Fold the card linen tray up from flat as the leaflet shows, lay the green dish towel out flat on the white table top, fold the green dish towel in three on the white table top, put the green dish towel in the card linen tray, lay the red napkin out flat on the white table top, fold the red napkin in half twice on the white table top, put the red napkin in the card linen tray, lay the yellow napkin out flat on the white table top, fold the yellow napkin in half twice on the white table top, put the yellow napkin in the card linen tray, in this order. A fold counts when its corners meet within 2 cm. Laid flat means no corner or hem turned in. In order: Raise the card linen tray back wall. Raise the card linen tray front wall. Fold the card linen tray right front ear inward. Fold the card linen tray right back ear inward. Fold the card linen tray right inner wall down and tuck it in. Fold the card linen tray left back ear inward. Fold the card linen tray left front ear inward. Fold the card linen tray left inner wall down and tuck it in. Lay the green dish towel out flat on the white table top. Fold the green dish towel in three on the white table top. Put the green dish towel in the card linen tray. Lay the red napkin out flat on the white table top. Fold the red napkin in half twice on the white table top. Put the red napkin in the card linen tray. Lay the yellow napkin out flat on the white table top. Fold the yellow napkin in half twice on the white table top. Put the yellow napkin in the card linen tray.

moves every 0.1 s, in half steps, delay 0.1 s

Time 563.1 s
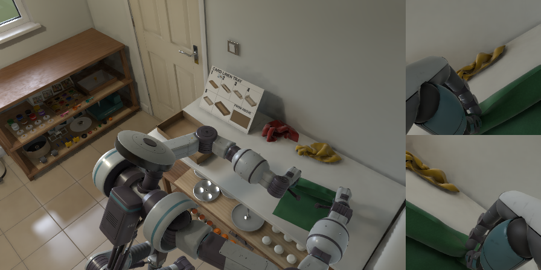C545 R647862482519594528552466578000t522552650i530571653m506569652e556801357 L597862514519594529448534422000t522448650i530431653m506432653e484811553

R489518483 L489520483e501512494
R490520485 L490520485e501512496
R495510491 L495512491e501506496
hold
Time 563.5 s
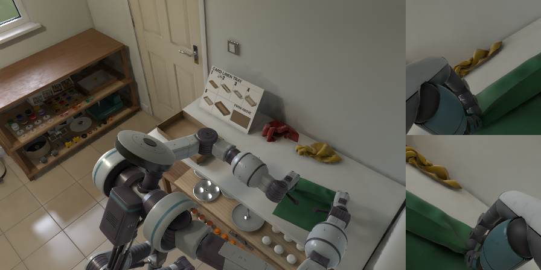C545 R645866479519594528552466578000t522552650i530571653m506569652e554801355 L594866511519594529448534422000t522448650i530431653m506432653e485814552

R500500500i499494498
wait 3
R499500496 L500498498
R497500494 L497498496
R497498494 L497498494t501496499i500505499m500499500
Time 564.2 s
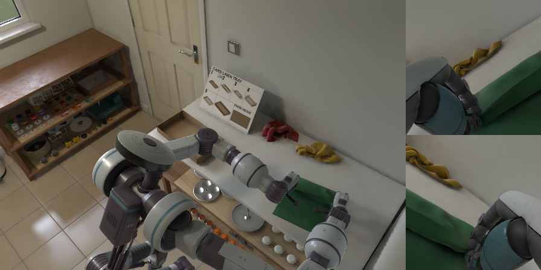C545 R645866478519594528552466578000t522552650i529571653m506569652e554801354 L594866511519594528448534422000t522448650i530431653m506432653e485814552

R497498494 L497498496t500504501i500499500m500496501
R497498496t501502500i500496499m500501501 L497498496t499510503i500495501m500493502
R497498496t500494502i500501501m500504502 L497498496m500495502
R497498496t500488503i501506502m500507502 L497498496t500511502i500493501m500494501
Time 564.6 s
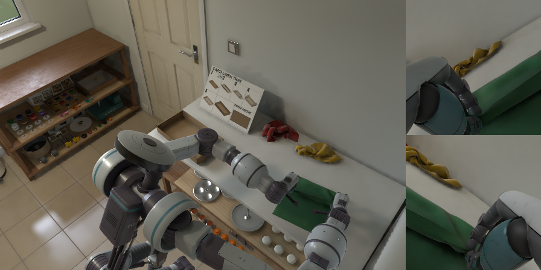C545 R644866477519594528552466578000t522552650i529571653m506570652e553800353 L594866510519594529448534422002t522451652i530430654m506429654e485814551

R497500496t500488503i501505502m500505502 L497498496t500504500i500498500m500499500
R497500496t500489502i500507501m500506501 L497498496t500505500i500496500m500496500
R495498495t500497500i500501500m500502500 L497498494t500501500i500499500m500499500
R492496489498500500500t500496500i500504500m500504500 L492496489498500500500t500504500i500496500m500496500
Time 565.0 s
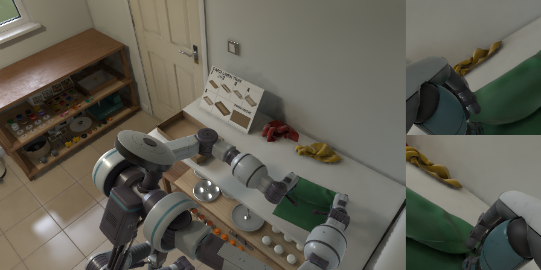C545 R644866477519594528552466578016t522540653i530576655m506576655e553800352 L593865509519594529448534422016t521460653i530424654m506424655e485814551

R487494482496500503500t500499500i500501500m500501500 L487494480496500501500t500501500i500499500m500499500
R484490476496500503500t500496500i500504500m500504500 L484492476494500503500t500504500i500495500m500495500
R484488474496500503500t500499500i500501500m500501500 L484492474t500501500i500498500m500498500e505496493
R484488472495500505500t500496500i500504500m500504500 L484488474495498505500t500504500i500495500m500495500e505492493
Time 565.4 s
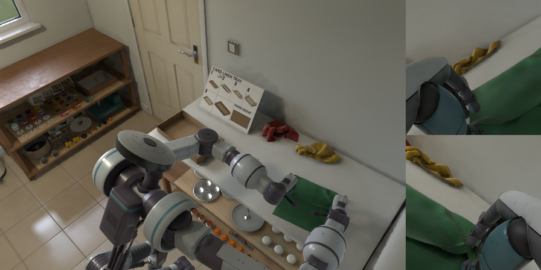C545 R641864473518595526553468579022t522537653i530579655m506580654e551800349 L591864506518595526447532421022t521463653i530421654m506421655e485815551

R484484472493500505500t500498500i500501500m500501500 L484484472493500505500t500501500i500499500m500499500
R481478470491500505500t500496500i500504500m500504500 L484476474491500505500t500504500i500496500m500497500
R482470472491500505500t500499500i500501500m500501500 L484472474491500505500t500502500i500499500m500499500
R482464472491500507500t500496500i500504500m500504500 L484466474491500507500t500504500i500497500m500497500e505484495
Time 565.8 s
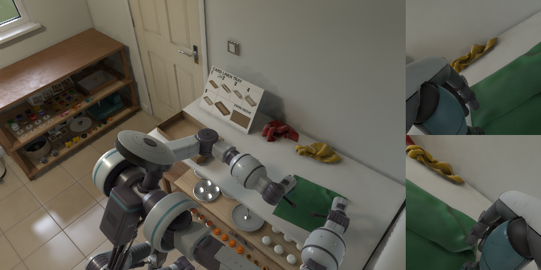C545 R638861467515596522554473580029t521533653i530582655m506583654e548798345 L587861500515596522447527420029t521466653i530417654m506417655e485814550

R482460472491500507500t500499500i500501500m500501500 L482462472491500507500t501501500i500499500m500499500e506466497
R482462472489498508500t500497500i500503500m500503500 L482460474491500507500t501503500i500497500m500497500e506450499
R482464472489498508500i500501500m500501500 L482462474491500507500t500501500i500499500m500499500e506442499
R482466476491500507500t500498500i500502500m500502500 L484468476491500507500t500503500i500498500m500498500e506442499
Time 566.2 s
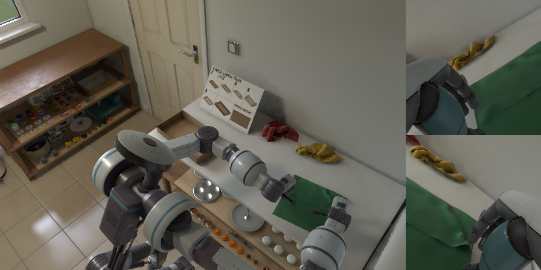C545 R634854461511598516555481582034t521531653i530585655m506585654e545796342 L584853494511598515446519418034t521469653i530415654m506415655e486808550

R485470478491500505500 L486470476491500505500e506442497
R487474480493500505500t500498500 L487472480493500505500e504444497
R487474482493500505500t500499500i500501500 L487474482493500505500i500499500m500499500e501444496
R487478482493500505500 L488478486493500505500e500456498
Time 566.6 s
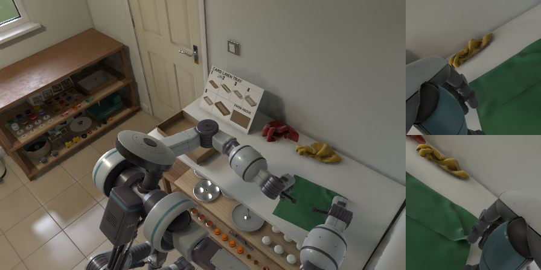C545 R630847456507599510555488583038t521529653i530587655m505587655e543796340 L580847489507599510445512417038t521472653i530413654m506413655e487796550

R490480485495500505500 L490480489493500505500e500466498
R495490491496500503500 L495490495e500482500
L500494498
hold
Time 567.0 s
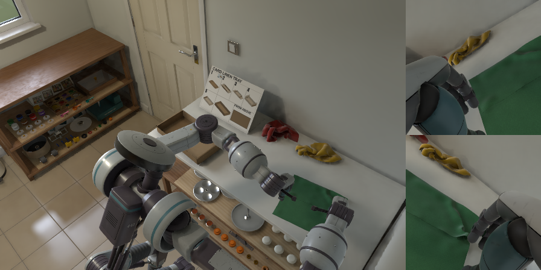C545 R628843453504600506555492583039t521528653i530588655m505587655e542796338 L578843486504600506445507417039t521472653i530412654m506412655e487788549

hold
R513506508i500499500
R527512518t500501500i500498500m500498500
R538518527t500502500m500499500
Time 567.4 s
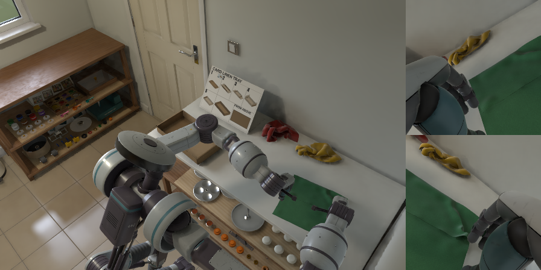C545 R629844453504600506555493583039t521528653i530588655m505587655e543796339 L578843486504600506445507417039t521472653i530412654m506412655e487788549

R545520530t501507499i500496499m500498499e532498540
R550520533t500502500i500497500m500497500e535496543
R550520535i500499500m500499500
R548520535t500504500i500497500m500498500
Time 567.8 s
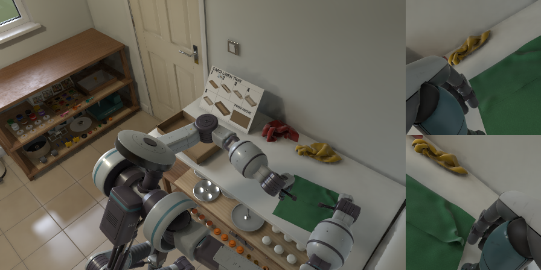C545 R638847459504600506555493583031t522533653i530584654m506585654e549796347 L578843486504600506445507417039t521472653i530412654m506412655e487787549

R543522532t500501500i500498500m500498500
R539516528t500499500i500499500m501500500
R532512521t500503500i500497500m500498500
R520506513t500500501i500499500m500499500
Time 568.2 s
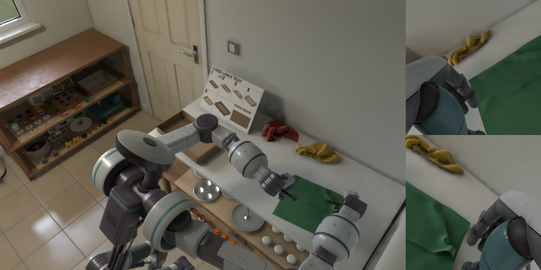C545 R647852466503600506555493583029t522534653i530582654m506583654e556797357 L578844486504600506445507417039t521472653i530412654m506412655e487788549

Rt500501500m500499500
Rt500506499i500495499m500497500
Rt500501500i500500501m500499500
R498500500i500501500m500501500
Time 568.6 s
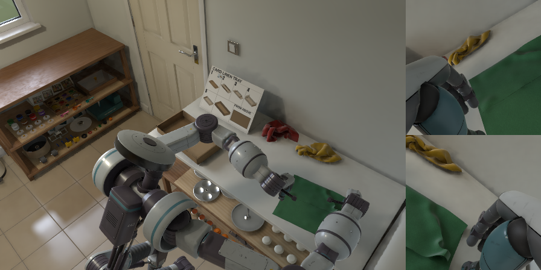C545 R649852467504600506555493583025t522535653i530580654m506582654e557798359 L578843486504600506445507417039t521472653i530412654m506412655e487788549

R497502509496500503500t500497500i500503500
R494504515495500505500t500498500m500501500
R493504519493500505500t500495500i500505500m500503500e513492522
R491506518491500505500t500497500i500503500m500501500
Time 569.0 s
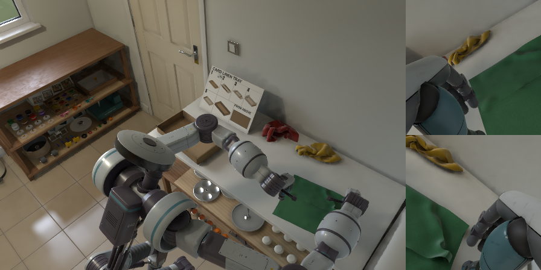C545 R649853469502600504555495583026t521535653i530581654m506582654e558798361 L578843486504600506445507417039t521472653i530412654m506412655e487788549

R489506520489500506500t500495500i500505500m500504500
R487510520487500508500t500498500i500501500m500501500
R487514518487500508500t500496500i500504500m500505500
R487520518489500508500t500493500i500507500m500507500
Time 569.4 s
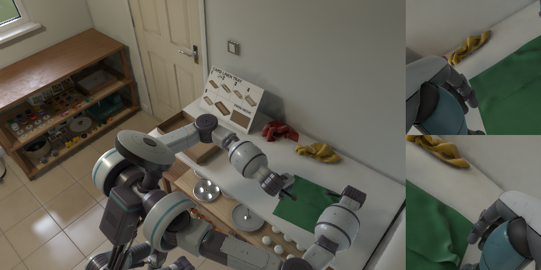C545 R646854472498600497555504583035t521530653i530585654m506586654e561797366 L578843486504600506445507417039t521472653i530412654m506412655e487788549

R484528513t500490500i500510500m500510500
R481534507t500489500i500511500m500511500
R484534498498500500500m500507500
R487528494
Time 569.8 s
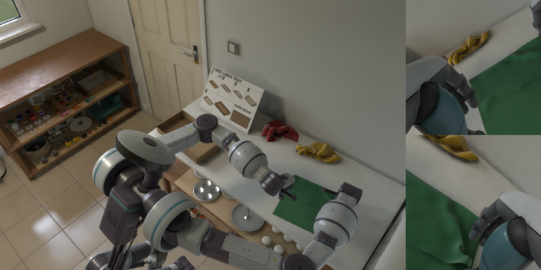C545 R643860475494599492555510583054t521521653i530595654m506596654e562798369 L578843487504600506445507417039t521472653i530412654m506412655e487788549

R490522487
R489518483
R493510483
R496506486
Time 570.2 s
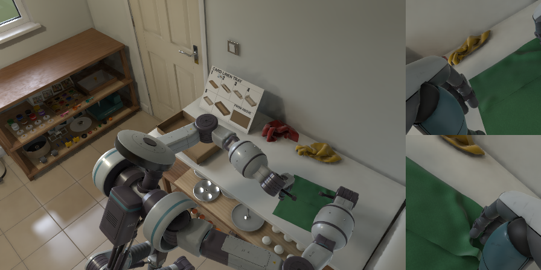C545 R640865473494599491555511583061t521517653i530599654m506599654e561799366 L578843486504600506445507417039t521472653i530412654m506412655e487788549

R497504490
R495504491
R494502487
R496502484
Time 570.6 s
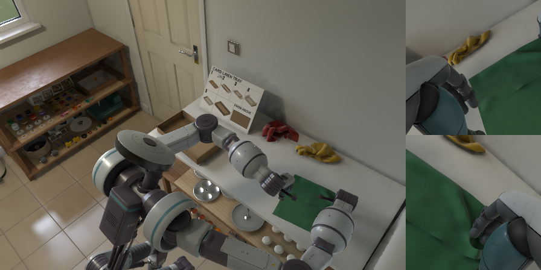C545 R639866470494599491555511583061t521517653i530599654m506599654e560799364 L578843486504600506445507417039t521472653i530412654m506412655e487788549

R496502484
R494502487
R494504487
R494504487
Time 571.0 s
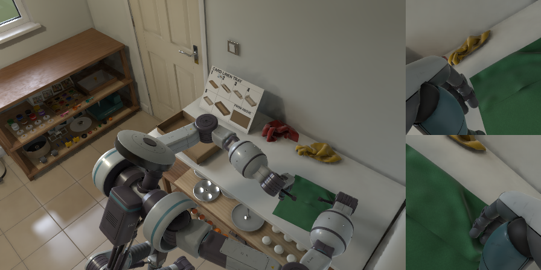C545 R638866467494599491555511583061t521517653i530599654m506599654e558799361 L578843486504600506445507417039t521472653i530412654m506412655e487788549

R496502486
R497502490
R497506494
R498508498
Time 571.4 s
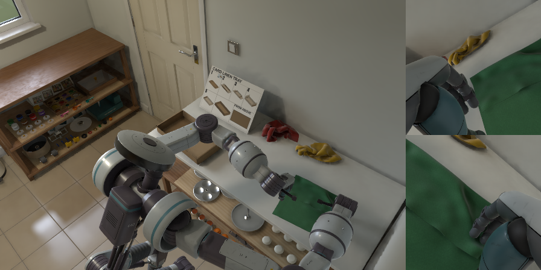C545 R637867465494599491555511583061t521517653i530599654m506599654e557799359 L578843486504600506445507417039t521472653i530412654m506412655e487788549

hold
R500504498
hold
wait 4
R500488498m500501501
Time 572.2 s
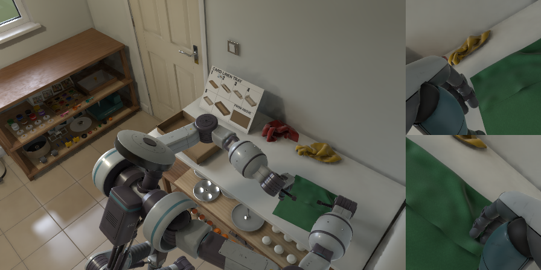C545 R637867464495599491555510583061t521517653i530599654m506599654e557799359 L578843486504600506445507417039t521472653i530412654m506412655e487788549

R499474496500500500500t500503500i500498500m500499500
R503460495504500497500t500501500i500500501m501500500
R507452493507500495500t500505500i500498500m500498499
R515448490509500495500t500501500m500499500
